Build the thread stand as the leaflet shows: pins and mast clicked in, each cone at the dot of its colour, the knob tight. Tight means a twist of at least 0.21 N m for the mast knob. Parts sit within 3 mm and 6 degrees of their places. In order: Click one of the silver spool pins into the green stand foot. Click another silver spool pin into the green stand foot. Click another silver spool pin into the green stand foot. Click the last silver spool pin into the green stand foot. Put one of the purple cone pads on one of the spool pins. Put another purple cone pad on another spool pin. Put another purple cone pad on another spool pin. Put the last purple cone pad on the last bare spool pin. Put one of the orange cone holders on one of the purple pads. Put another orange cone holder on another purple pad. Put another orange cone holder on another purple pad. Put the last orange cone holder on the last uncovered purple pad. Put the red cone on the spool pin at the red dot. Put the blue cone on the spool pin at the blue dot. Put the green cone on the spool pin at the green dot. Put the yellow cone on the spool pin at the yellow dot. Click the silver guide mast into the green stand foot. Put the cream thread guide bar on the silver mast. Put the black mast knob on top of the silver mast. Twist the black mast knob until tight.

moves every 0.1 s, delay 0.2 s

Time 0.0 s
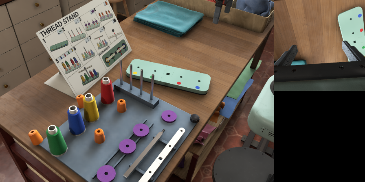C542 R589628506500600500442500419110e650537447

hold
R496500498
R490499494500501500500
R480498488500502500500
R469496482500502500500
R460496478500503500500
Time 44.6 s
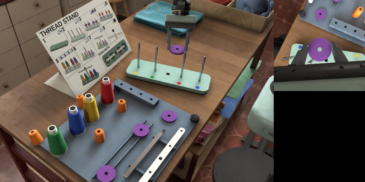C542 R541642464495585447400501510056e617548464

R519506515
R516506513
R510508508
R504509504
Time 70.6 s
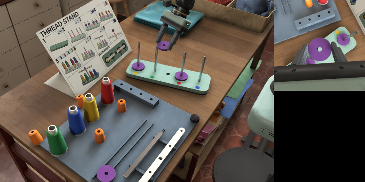C542 R527645476460585465436501577055e618546461

R495508506
R499509501
R500510500
R500511500
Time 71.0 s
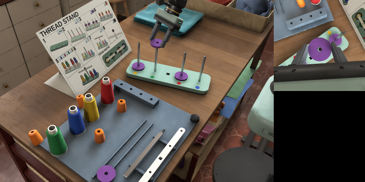C542 R521647483459584465436500577055e612550465

R500514500
R500520500
R500525500
R500533500
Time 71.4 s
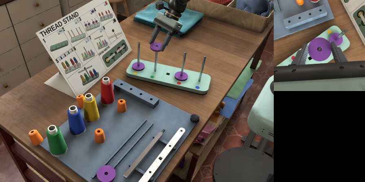C542 R521652483459584466436500577055e610551466

R500540500
R500540500
R501536500
R501529500
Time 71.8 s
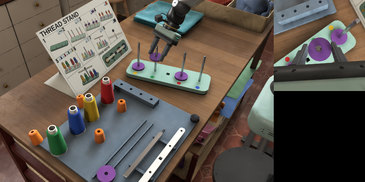C542 R521666483459584465436500577055e605556471

R500522500
R500515500
R500509500
R500504500
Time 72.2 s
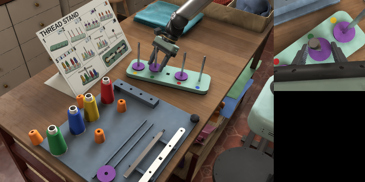C542 R521679483459584466436500577055e600563476

R500502500
hold
hold
R500500500500500500517
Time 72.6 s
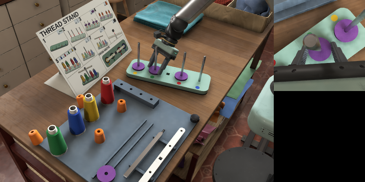C542 R521682483459584466436500577055e599564477

hold
hold
hold
hold
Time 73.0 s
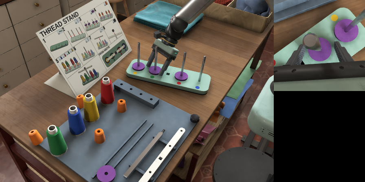C542 R521682483459584466436500577072e599564477

R500495500
R500488500
R500477500
R500467500
R500459500
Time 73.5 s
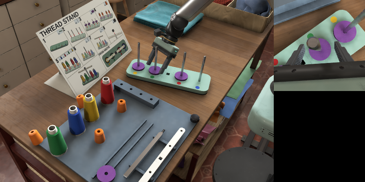C542 R521678483459584466436500577072e600563476

R500455500
R500453500
R500454500
R500458499
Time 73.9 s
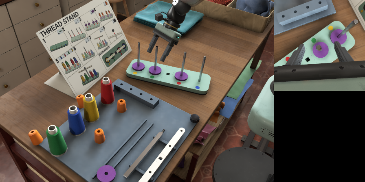C542 R521660483458584466436500577072e606555470

R500463500
R500474500
R500484500
R499493500
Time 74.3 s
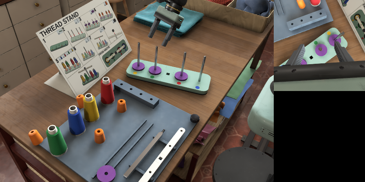C542 R521642483458584466436500577072e614549464

hold
hold
R500500500
hold
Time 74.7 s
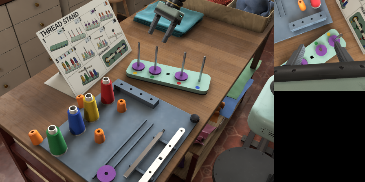C542 R521640483459584466436500577072e615548463

B500504500
B500510500
B500517500
B500524500
B500531500
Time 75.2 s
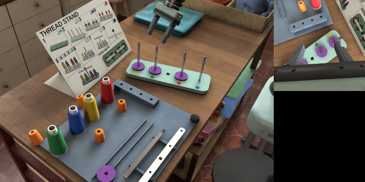C542 R520640480459584465436500577072e614548461

B499537500
B499543500
B500549500
B500554500
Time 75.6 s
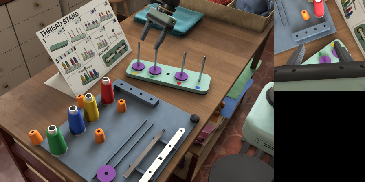C542 R512640469459584465436500577072e607548451

B500558500
B499562500
B499565500
B500568501
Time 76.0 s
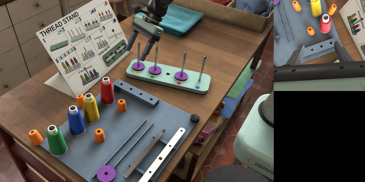C542 R497640449459584465436500577072e593548432

B500569501
B499571500
B499571500
B500572500
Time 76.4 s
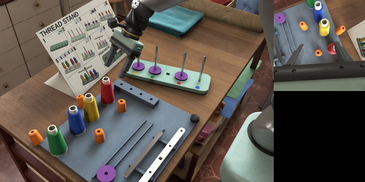C542 R480640424459584465436500577072e576548407

B500571500
B499569500
B499566500
B500563500
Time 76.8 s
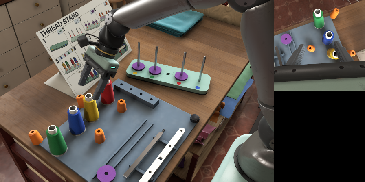C542 R462640398459584466436500577072e558548382

B500560500
B500556500
B500551500
B499546500
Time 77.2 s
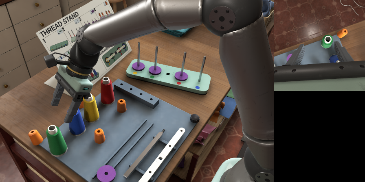C542 R446640376459584466436500577072e542548358

B499541500
B500535500
B500528500
B500521500
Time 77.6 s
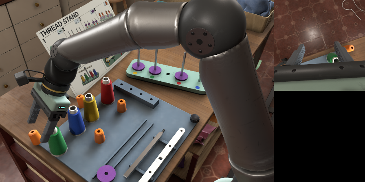C542 R435640359459584466436500577072e530548341

B500514500
B500507500
hold
hold
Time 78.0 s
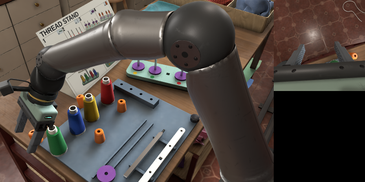C542 R430640353459584466436500577072e524548333

hold
hold
R503503500
R508506500
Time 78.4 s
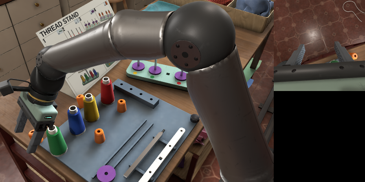C542 R430640353459584465436500577072e524548333

R520510500500499499500
R533515500
R542519501500498500500
R546522501500497500500
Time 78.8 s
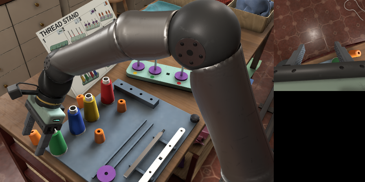C542 R436643353460585465435501576072e525547333

R545525500501497500500
R544528500
R543529500500498500500
R541530500500498499500
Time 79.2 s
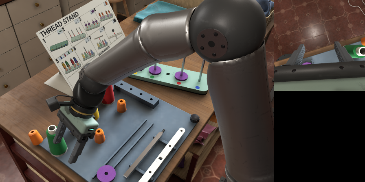C542 R456653353460585464433499574072e533544333

R538530500500498499500
R533528500
R524520501500499500500
R514512500
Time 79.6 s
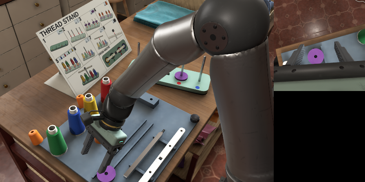C542 R473666354461585463431500572072e535544337

R507506500500499499500
hold
hold
hold
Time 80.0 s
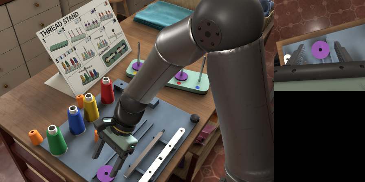C542 R479671354462585463430500571072e535546340

R499507500
R499515500
R500523500
R500525500
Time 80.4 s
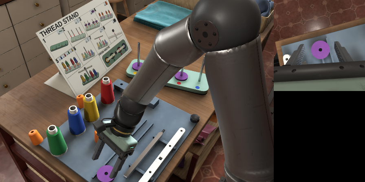C542 R479673354462585463430500571072e534546341

R500520500
R500512501
R500506500
R500503500
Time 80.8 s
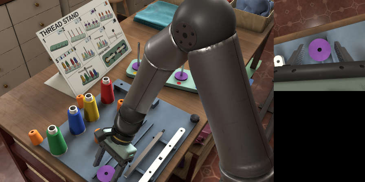C542 R479682354462585463430500571072e529551348

hold
hold
R500500500500500500460
R500500500500500500460
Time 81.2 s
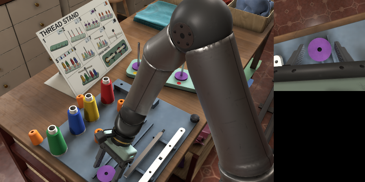C542 R479684354462585463430500571072e528552349

R500500500500500500460
R500500500500500500490
R500499500500500500490
R500495500500500500490
R500490500
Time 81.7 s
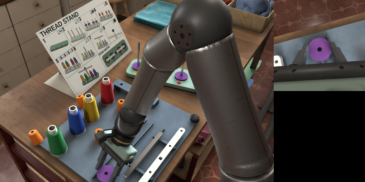C542 R479684354462585463430500571053e528552349

R500482499
R500476499
R500479500
R500486501
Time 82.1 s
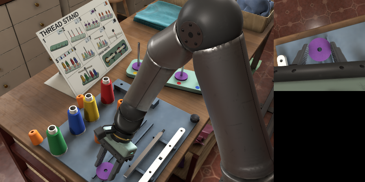C542 R479678354462585463430500571053e530549346

hold
R500498500
hold
hold
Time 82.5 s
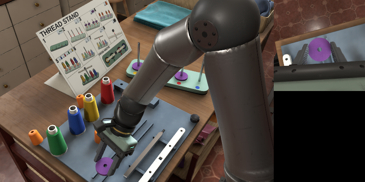C542 R479672354462585463430500571053e534546341

R504497504500501500500
R510493510500503500500
R518488519500505500500
R525483527500507500500
R531480532500509500500
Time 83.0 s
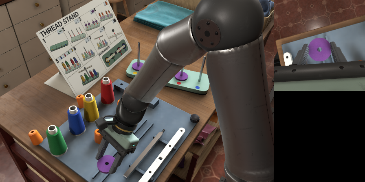C542 R481671356462585464431500573053e536545340

R534479535500509500500
R534480536500509500500
R534481537500510500500
R535482536500510500500
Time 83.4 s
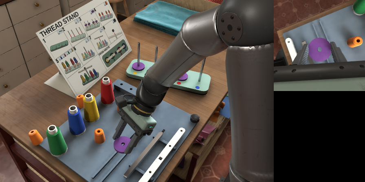C542 R493663370457585469441500581053e544542338

R535484537500510500500
R535485537500510500500
R536486538500510499500
R536487538500510500500
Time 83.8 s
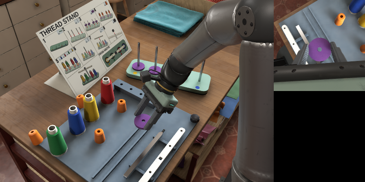C542 R508654387452585476454500589053e550541338

R536488538500510500500
R536490538500510500500
R537491539500510500500
R537493539500510500500
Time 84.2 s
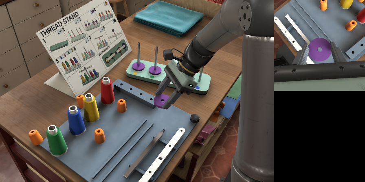C542 R524648404449585483468500595053e553543343

R537494539500510500500
R537495539501511500500
R537496539501511500500
R537498539500510500500
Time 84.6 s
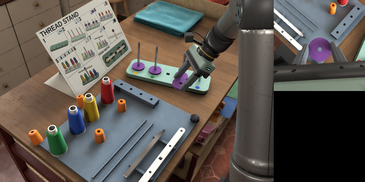C542 R540645421447584490483501599053e555546353

R537500539500510500500
R536500537500510500500
R532501533501509500500
R523502525501507500500
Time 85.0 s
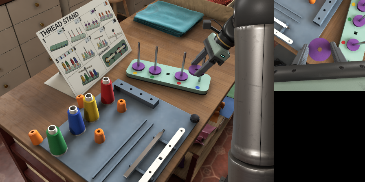C542 R556644439447584499499501600053e558553365

R514501515500505500500
R506500506
R502500502
hold
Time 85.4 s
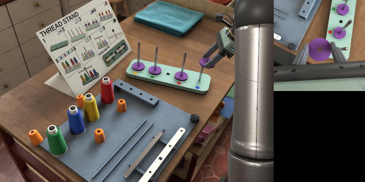C542 R566644450447584505509501600053e562559373

hold
R500500506
R501500513
R502501523
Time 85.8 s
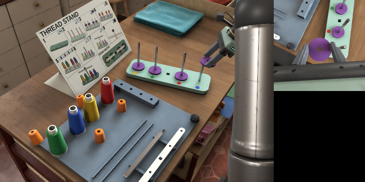C542 R567644451447584505510500600053e562559373

R503501530
R503502531
R503503527501500500500
R502505517
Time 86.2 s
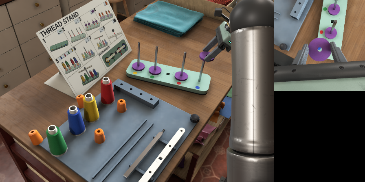C542 R568644462447585504510501600053e563565380

R501508508
R500509503
R500510501
R500511500
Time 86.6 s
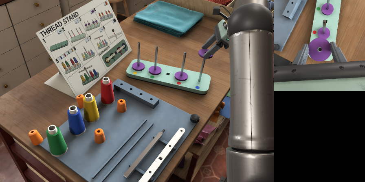C542 R568647468447584505510500600053e565572385

R500514499
R500519500
R500525500
R500534500
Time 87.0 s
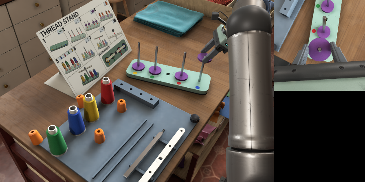C542 R568653468447585505510500600053e565573387

R500540500
R500540500
R500536499
R500529500
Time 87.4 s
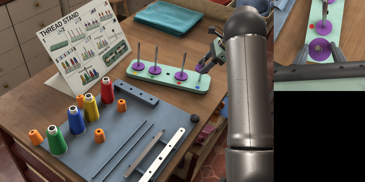C542 R568668468447584505510500600053e566578390

R501522500
R501515500
R500509500
R500504500
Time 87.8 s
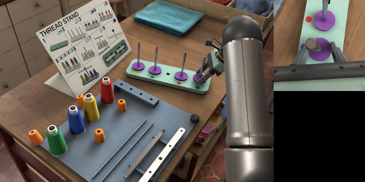C542 R568680468447584505510500600053e567584394

R500502500
hold
hold
R500501500500500500519
hold
